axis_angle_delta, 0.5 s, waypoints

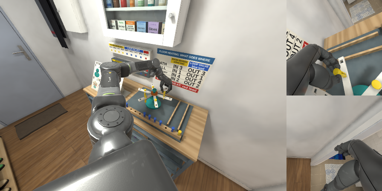R 541 -176 609, -1 0 -100, 100 0 -1, 96, tips 15 -12 123, 21 106 124, 4 106 125, -13 107 122, -28 104 102. L 425 531 182, -1 -5 -100, -74 68 -3, 10, tips 15 -32 125, 23 -57 125, 6 -57 125, -10 -43 56, -22 -42 51. Base. Head 65 40. Camera 28 79 637, 32 69 -65, 90 -43 0

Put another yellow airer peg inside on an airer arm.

right position: 0.0 0.0 0.0; rotation: -0.18 -0.92 -0.35 0.3
left position: 0.1 0.1 -3.7; rotation: -0.38 -0.91 -0.14 0.1; gripper: 1.1; thumb: 0.0 0.1 0.0; index: 0.0 -0.1 0.0; middle: 0.0 -0.1 0.0; ring: 0.0 0.0 0.0; little: 0.1 0.0 0.0
base: 0.0 0.0 0.0
